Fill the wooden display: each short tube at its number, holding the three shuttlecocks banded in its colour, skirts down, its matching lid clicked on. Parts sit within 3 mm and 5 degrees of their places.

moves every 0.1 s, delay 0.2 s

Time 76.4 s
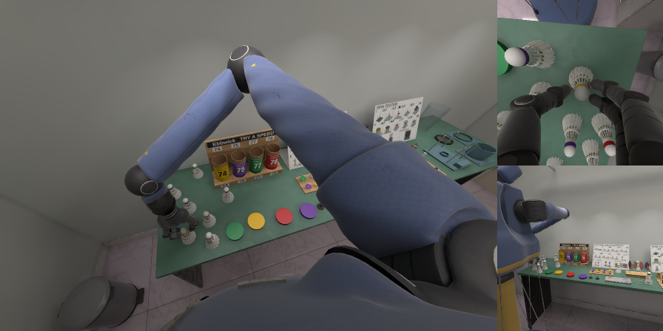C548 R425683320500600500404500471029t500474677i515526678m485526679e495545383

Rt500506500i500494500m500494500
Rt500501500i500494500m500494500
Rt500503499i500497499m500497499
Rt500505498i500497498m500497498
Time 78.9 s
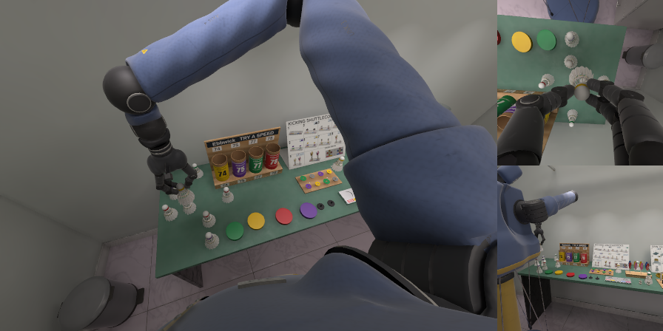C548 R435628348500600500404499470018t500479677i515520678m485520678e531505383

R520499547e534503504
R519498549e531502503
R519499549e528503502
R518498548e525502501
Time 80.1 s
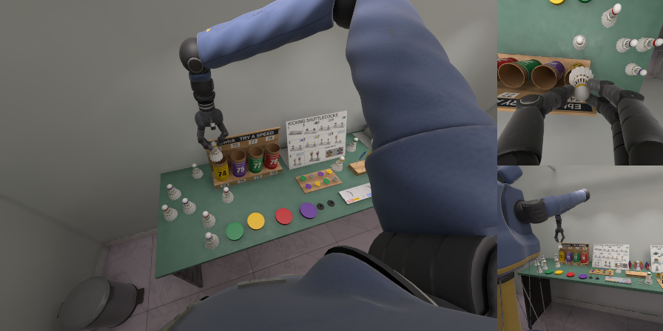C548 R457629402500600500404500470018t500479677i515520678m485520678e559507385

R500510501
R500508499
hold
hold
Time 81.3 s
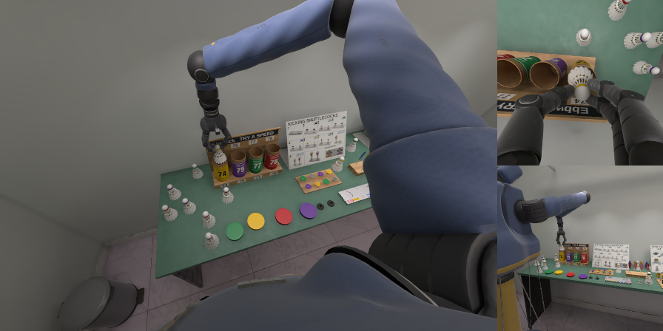C548 R459639404500600500404500471019t500480676i515521678m485521678e558513387

R500519500m500498500
R500519498
R500518497e496512503
R499515498
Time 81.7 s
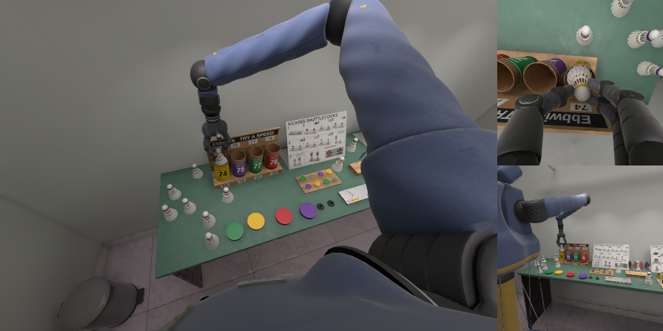C548 R459647404500600500404500471019t500479676i515521678m485521678e558518388

R499511499
R499508499
R499507498
R498505498t500501500
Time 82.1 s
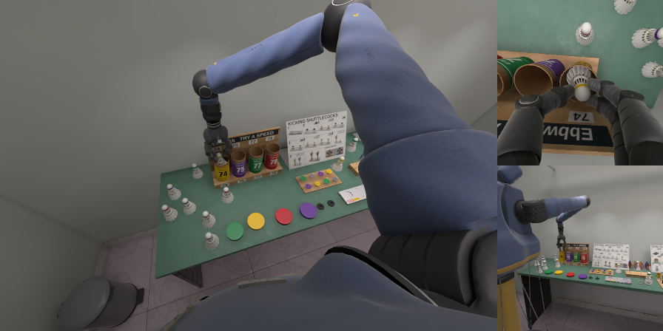C548 R459652404500600500404500470019t500479676i515521678m485521679e557521389

R498503499
R499501499
hold
hold
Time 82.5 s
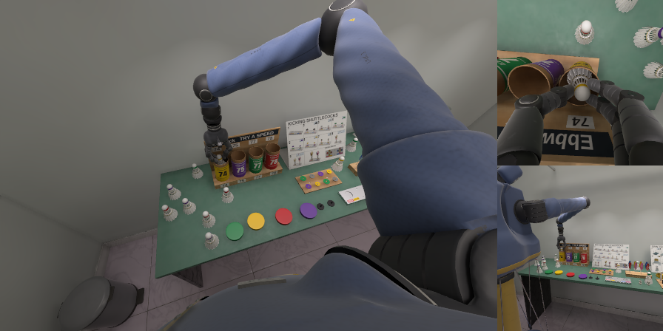C548 R458655404500600500404500470019t500479677i515521678m485521679e556523389

hold
Rm500499500
Rt500501500i500499500m500499500
Rt500499500i500501500m500501500
Rt500497500i500503500m500503500
Rt500496500i500504500m500504500
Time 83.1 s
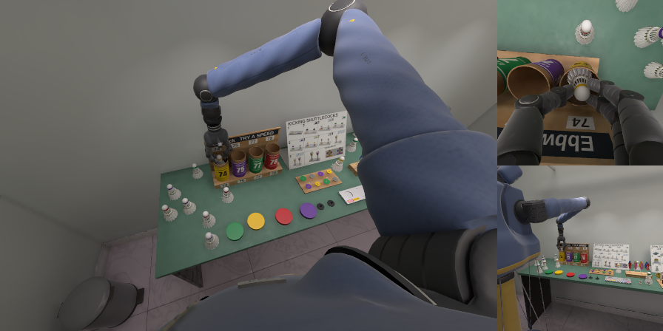C548 R458655404500600500404500471020t500478677i515521679m485521679e556523389

Rt500496500i500504500m500504500
hold
Ri500501500
hold
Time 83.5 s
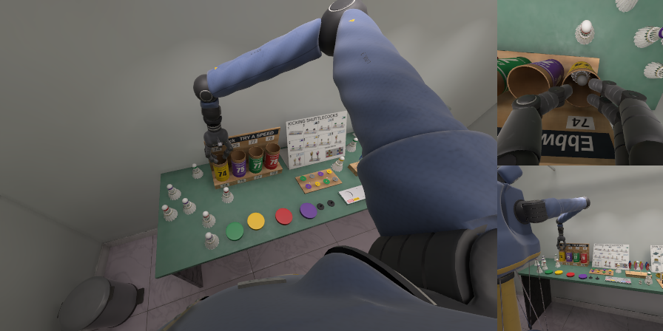C548 R458655404500600500404500471029t500474677i515525679m485525679e556523389

hold
R499490499
R496482498
R488479494
R477484489t500497500i500503500m500503500e480492499
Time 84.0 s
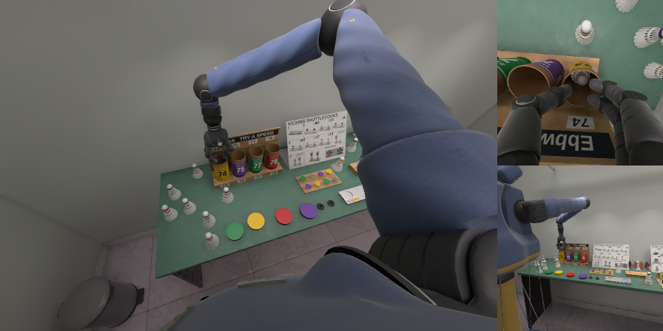C548 R458651404500600500404500471029t500474677i515525679m485525679e556521389

R465494485t500492500i500508500m500508500e467498500
R456503483e459506501
R453509481m500505499e455512501
R453509481e455512499
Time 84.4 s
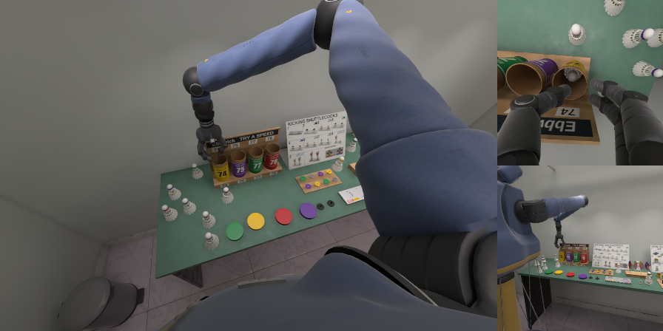C548 R447648400500600500404500470038t500469677i515530679m485530679e544519389

R454508481e456512497
R455507481e457512496
R454505480e457511494
R453505480e456511493
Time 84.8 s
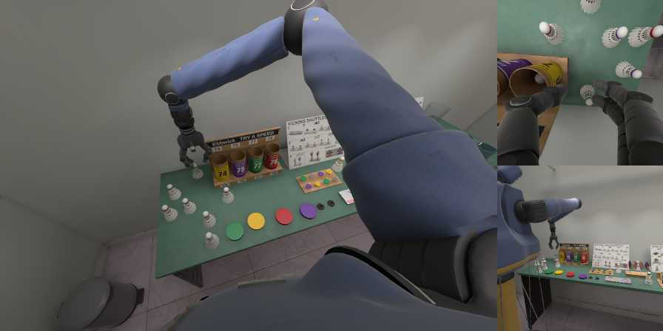C548 R428652393500600500404500471045t500466677i515533679m485533678e526523388

R453507480e455513491
R453508481e455513490
R456516480e456519489
R461521482e461522489
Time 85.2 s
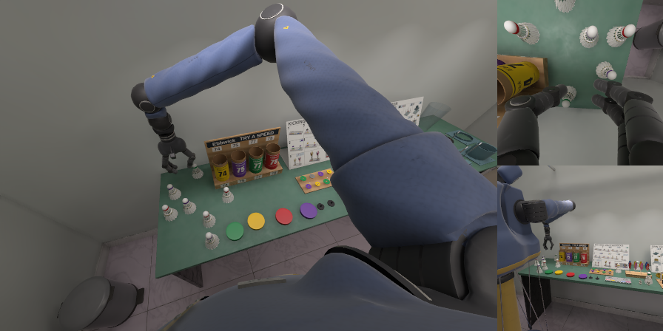C548 R406656384500600500404500471045t500466677i515533679m485533678e506528384

R471531485e468527491
R482535491e479528495
R491533495e487526498
R497529497e492523499
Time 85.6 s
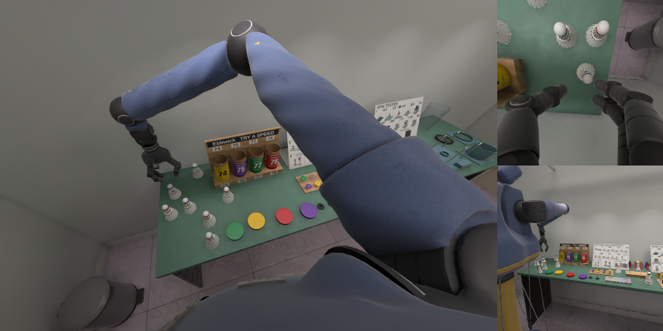C548 R394668379501600500404501470045t500466677i515533679m485533678e493536381

R500522498
R500518498
R499512499
R500510499
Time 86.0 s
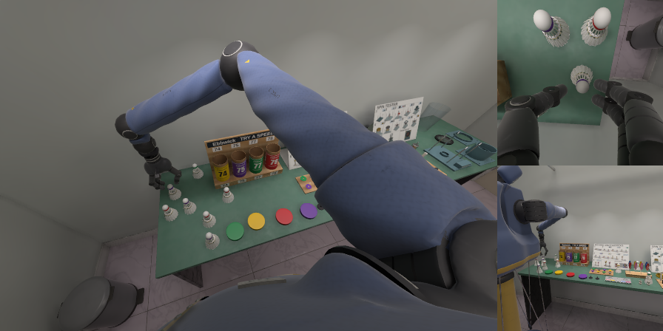C548 R393678378500600500404500471045t500466677i515533679m485533678e491544380

R500507499
R500505500
R500503499
hold
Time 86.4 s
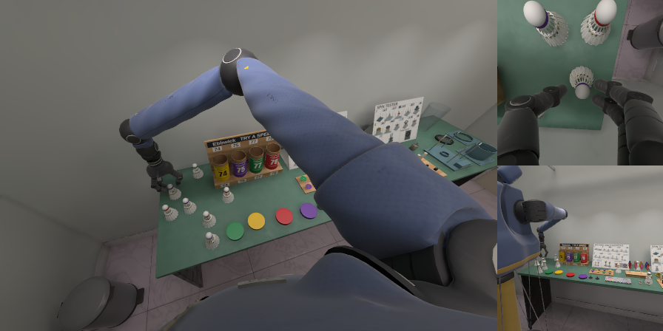C548 R393682378500600500404500471045t500466677i515533679m485533678e490547380

hold
hold
R499499498t500506499i500494499m500496500
R498499497
R498499497t500505500i500494500m500496501
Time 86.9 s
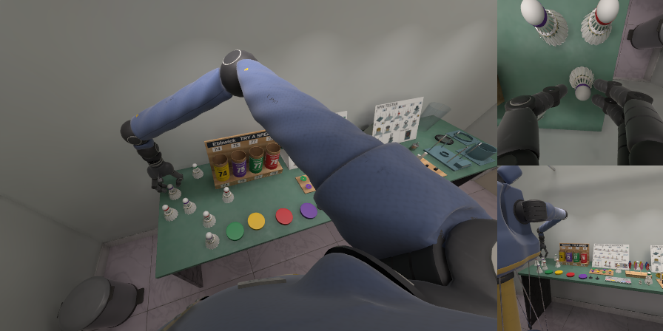C548 R393683378500600500404500471045t500466677i515533679m485533678e490547380

Rt500504500i500495500m500496500
Rt500504500i500495500m500495500
Rt500505500i500495500m500494500
Rt500504500i500495500m500495500
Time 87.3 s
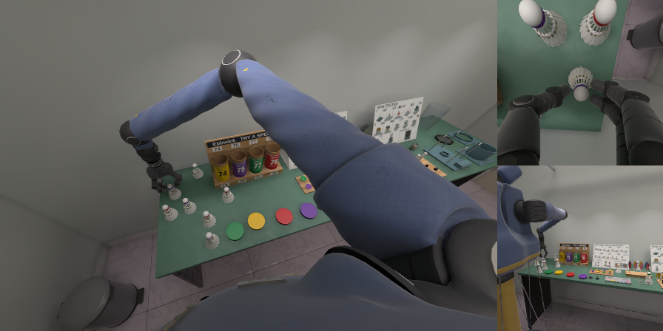C548 R393683378500600500404500471031t500473676i515526678m485527678e490547380

Rt500504500i500495500m500495500
Rt500504500i500495500m500495500
Rt500504500i500495500m500495500
Rt500499500i500495500m500500499
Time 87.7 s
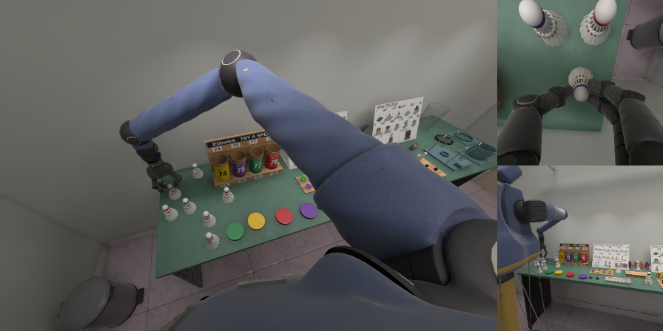C548 R393683378500600500404500471022t500477676i515521678m485522678e490547380

Rt500501500i500499500m500498500
Rt500504499i500498499m500496499
Ri500499499
Ri500498499
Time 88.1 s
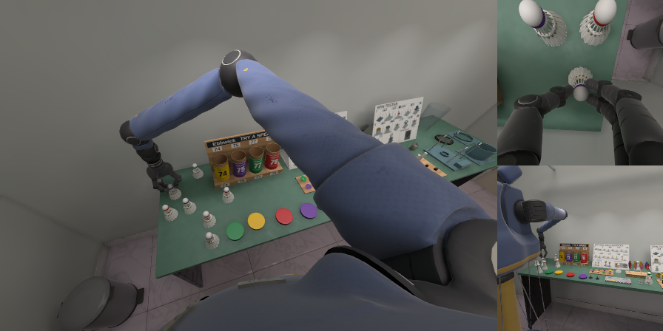C548 R393683378500600500404500471019t500477677i515518678m485521678e490547380

hold
R500498499
R499490499
R499481498
